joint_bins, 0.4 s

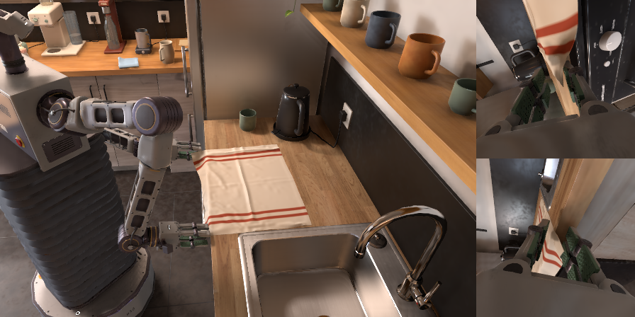R joints 141 64 107 122 132 99 -82, 150 -705 4, 78 -58 -25, -20 15 -97, 34. L joints 36 -7 -84 83 -35 -48 -16, 475 -358 6, 76 -61 -22, -18 14 -97, 34. Torso joints 385. Camera -359 -1255 898, 62 49 -61, 63 -78 1

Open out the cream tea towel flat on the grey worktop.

128 130 129 127 128 128 127 77 128 128 128 127 127 129 129 77 128
